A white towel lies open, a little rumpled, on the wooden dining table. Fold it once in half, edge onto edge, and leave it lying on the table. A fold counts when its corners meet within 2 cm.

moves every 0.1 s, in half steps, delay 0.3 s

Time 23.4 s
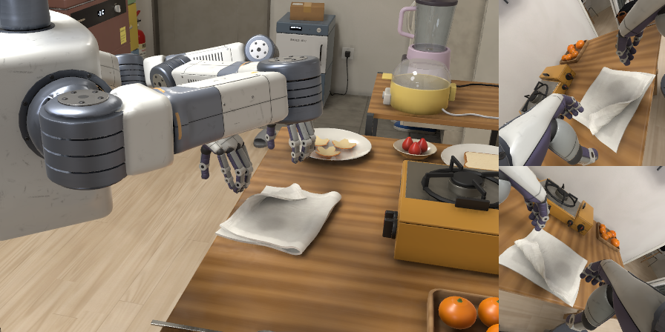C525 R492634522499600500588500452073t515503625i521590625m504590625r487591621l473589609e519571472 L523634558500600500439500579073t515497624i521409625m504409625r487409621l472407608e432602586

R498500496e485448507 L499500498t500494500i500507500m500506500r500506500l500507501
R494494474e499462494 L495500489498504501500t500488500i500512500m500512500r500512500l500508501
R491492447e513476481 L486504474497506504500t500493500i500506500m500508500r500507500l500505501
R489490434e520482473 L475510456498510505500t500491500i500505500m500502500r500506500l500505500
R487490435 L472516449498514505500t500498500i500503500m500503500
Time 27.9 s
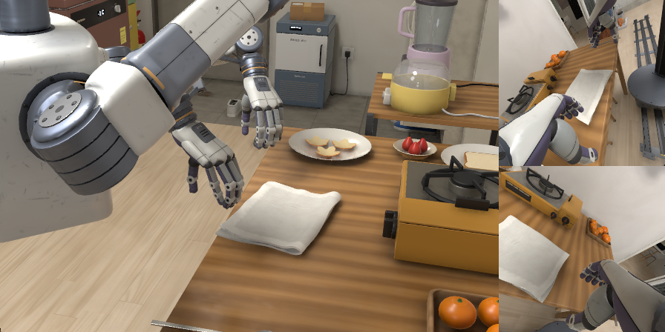C525 R488631501499600500588500452073t515503625i521590625m504590625r487591621l473589609e508530469 L506633577490599496457500590072t515497625i521409625m504410625r487409622l473409608e425599590

R513510527499494498500e520538506
R521520541499490498500t500510500i500489500m500488500r500488500l500491499e528558509
R524526546498488496500t500509500i500488500m500488500r500488500l500491500e529568511
R522532547500486496500t500509500i500495500m500495500r500495500l500495500e526576512
R520538544500486496500t500509500i500494500m500494500r500495500l500495500e524580509
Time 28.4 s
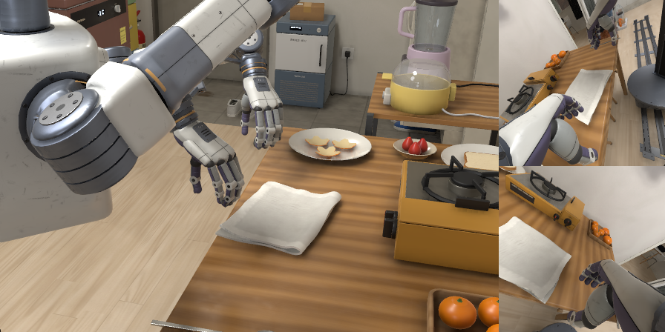C525 R489632504500600499589500454055t515511625i521581625m504581626r487582621l473581610e510534470 L506634577490599496457500590073t515497625i521409625m504410625r487409622l473409608e425599590

R518544538500486496500t501503499i500496499m500497499r500497500e519584509
R517548532499486494500t501512497i500490498m500494498e516584506
R513554527499486494500t500505499i500498500m500499500e512584503
R510556522500486496500t500510498i500497500m500498500e509586500
R506550513501490497500t499495501i500504501m500502501e507572497 Le500500500
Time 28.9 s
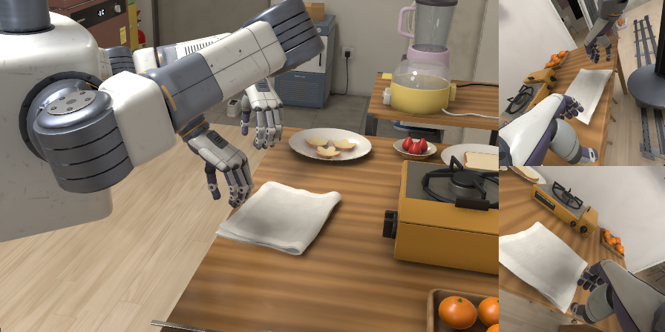C525 R494641515503600498593496465032t515523625i521570625m504570625r487571621l473572609e516553472 L506634577490599496457500590073t515497625i521409625m504410625r487409622l473409608e425599590

R503540505e506560493
R501530502e502550495
R499520503500500500500t500498501i500501500m501500500r500496500l500495500e502534495
R500512500t501506499i500497499m500498499r500494500l500493500e502524495
R502504499t502516496i499491498m500495499e502520495
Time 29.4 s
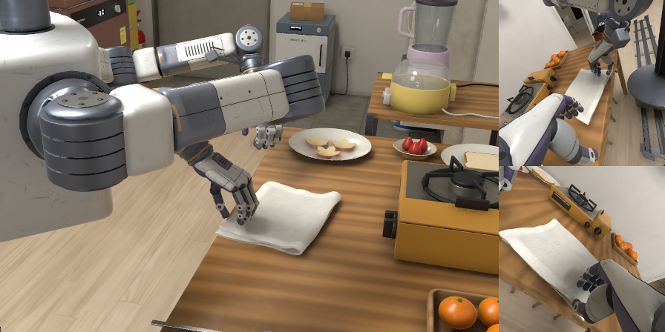C525 R497654520507600498596493474026t515527624i521568625m504569625r487569621l473572609e518573472 L506634577490599496457500590073t515497625i521409625m504410625r487409622l473409608e425599590

R504502498t503526491i499486496m500493498e505518491
R504502498t503528488i499484495m500492497r500498500e505518491
R504500498t502520491i500487496m500493498r500497500l500498500e507518488
R504500498m500493498r500497500l500497500e507516488
R504500498t502517492i500486496r500497500l500497500e506518489
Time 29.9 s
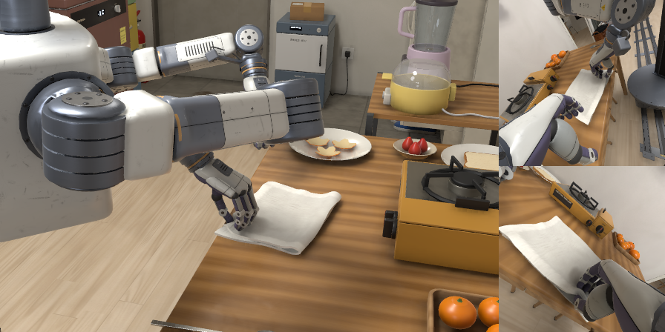C525 R497656520507600498596493474007t516540620i520560623m504565624r487564621l472565609e519580470 L506634577490599496457500590073t515497625i521409625m504410625r487409622l473409608e425599590

R504500498t502518491i499485495m501493498r500497500l500497500e503516492
Rt502519490i499484494m501493498r500497500l500497500e502510495
Rt502520490i499484494m500492498r500497500l500497500
Rt502521490i500483494
Rl500498500
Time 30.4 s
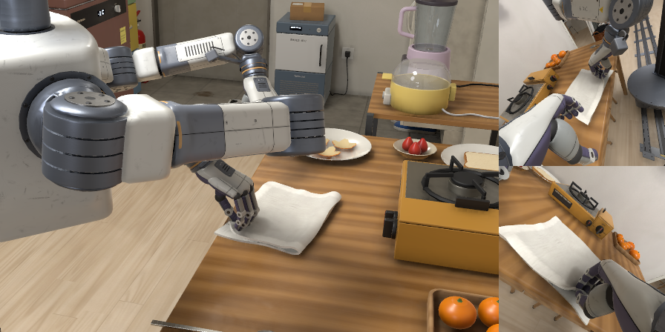C525 R498656520507600498596493474001t517544620i521560624m504560623r487559621l472561609e520585468 L506634577490599496457500590073t515497625i521409625m504410625r487409622l473409608e425599590

Rt502522489i499482493m501492497r500498500l500498500
Rr500498500l500498500
Rt502523489i498481493m501491497r500498500
R502502499
R502496499t502523488i499480492r500499500l500499500
R504488498t502524487i499479492m500490496r500498500l500498500e504506494
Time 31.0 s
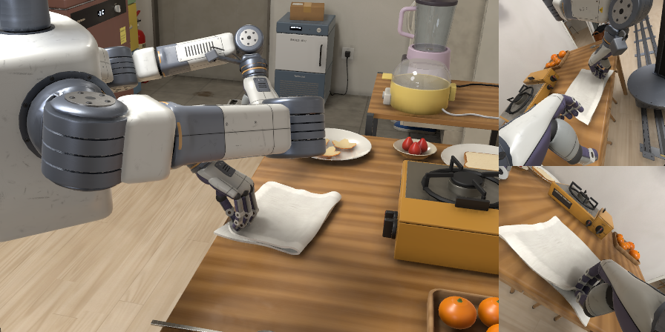C525 R498656520507600498596493474000t517544621i521560625m504558624r487555621l472557609e520585468 L506634577490599496457500590073t515497625i521409625m504410625r487409622l473409608e425599590

R506478495502500504500t502525487e513510481
R508468489503500512500r500498500l500498500e523512465
R507468486503500512500t501526486m501490495e524512462
R498476486503500507500i496479491r500499500
R487492491e501514493
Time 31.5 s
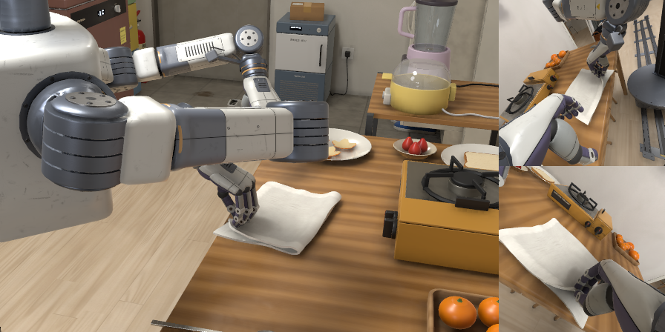C525 R499653519505600499596495474000t518544622i523559626m504557625r487552622l472554609e522586466 L506634577490599496457500590073t515497625i521409625m504410625r487409622l473409608e425599590

R481508498e492524502
R481522502e487528506
R486526504m500491496e487528506
R491522504e489524505
R495516503e493516503
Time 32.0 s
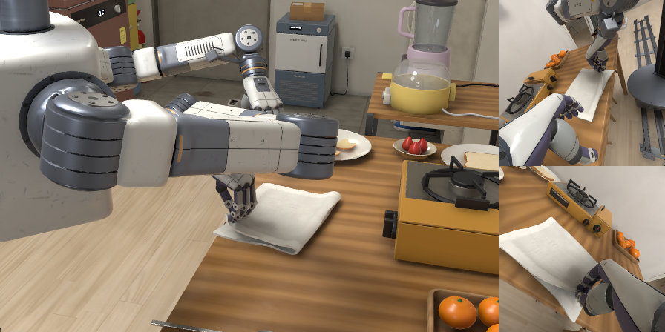C525 R497650517500600501596500474000t516544622i518560626m505556625r487551622l472553609e524590461 L506634577490599496457500590073t515497625i521409625m504410625r487409622l473409608e425599590

R497508504e496506502
Re498502501
R500500500
hold
hold
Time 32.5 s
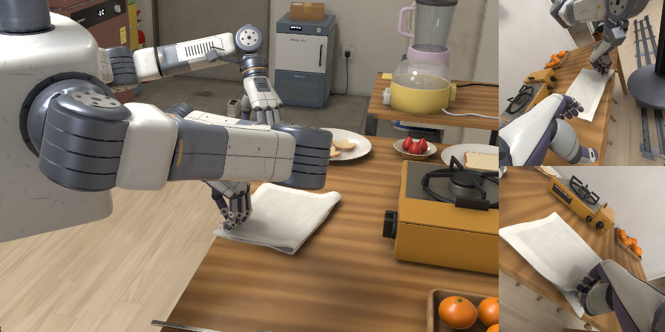C525 R495654518500600500596500474000t516544622i517560626m504556625r487551622l472553609e522594462 L506634577490599496457500590073t515497625i521409625m504410625r487409622l473409608e425599590

R500500500498500501500
R498500501t502517492i503483493m500495497r500503500l500502500
R495500503t500498500i503497498m500504500r500511500l500510500
R491500504t499488502i502502499m500506500l500509500
R485500507t498477503i501512499m500514500r500513500l500515500
R481500511t499484502i501507500m500506500r500505500l500506500e489494518
R475498514t500486501i500511500m500510500r500510500l500511500e485488525
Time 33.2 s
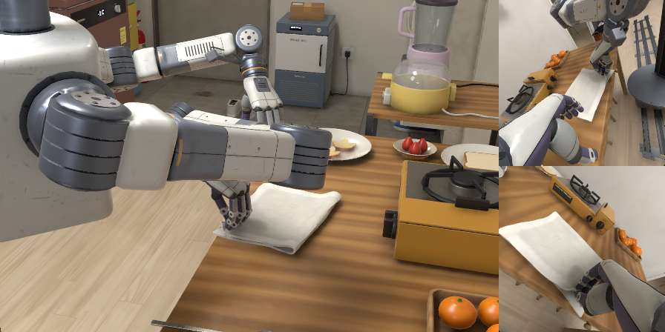C525 R495654518500600500596500474000t517544622i520560626m504558625r487555621l472557609e522595462 L506634577490599496457500590073t515497625i521409625m504410625r487409622l473409608e425599590

R470490516t500495500i500504500m500504500r500507500l501506500e482486528
R468474513t500492500i500509500m500509500r500511500l501510500e486468531
R473454508t500496500i500504500m500505500r500505500l500505500e490446531
R481434498t500491500i500509500m500510500r500509500l500507500e499426522
R486420484t500495500i500504500m500505500r500505500e509418509
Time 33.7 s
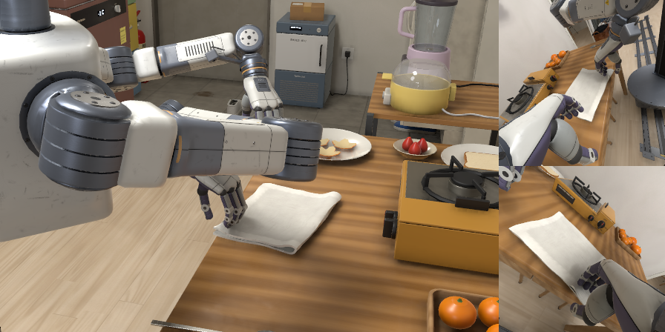C525 R489654520500600500596500474036t515521624i521572625m504572625r487571622l472574609e518593467 L506634577490599496457500590073t515497625i521409625m504410625r487409622l473409608e425599590

R492420473t500490500i500510500m500510500r500510500l501508500e513420499
R496428469e514426491
R499458478e510454493
Rr500502500l500503499
R500500500
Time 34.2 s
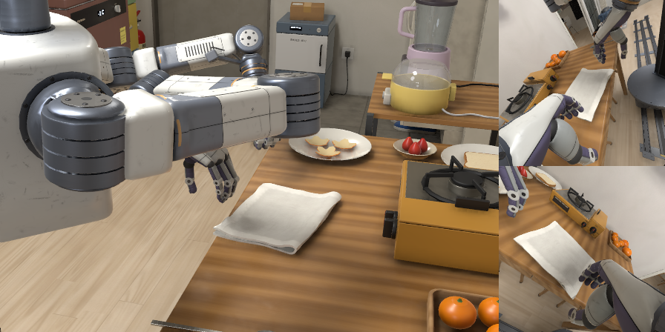C525 R484637519500600500596500474057t515511624i521582625m504583625r487583622l473585610e519575471 L506634577490599496457500590073t515497625i521409625m504410625r487409622l473409608e425599590

hold
hold
hold
hold
hold
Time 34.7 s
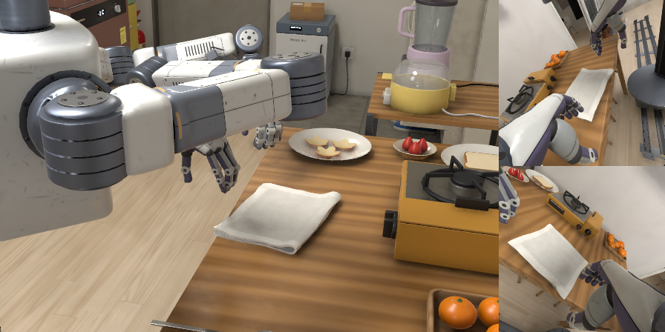C525 R484631516500600500596500474067t515506624i521588625m504588625r487588622l473590609e520569470 L506634577490599496457500590073t515497625i521409625m504410625r487409622l473409608e425599590

hold
hold
hold
hold
hold
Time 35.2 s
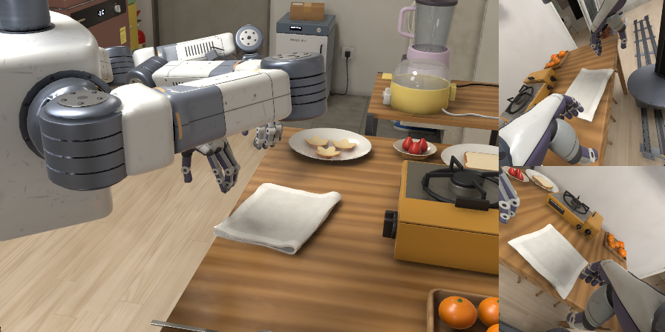C525 R484631516500600500596500474067t515506624i521588625m504588625r487588622l473591609e520569470 L506634577490599496457500590073t515497625i521409625m504410625r487409622l473409608e425599590

hold
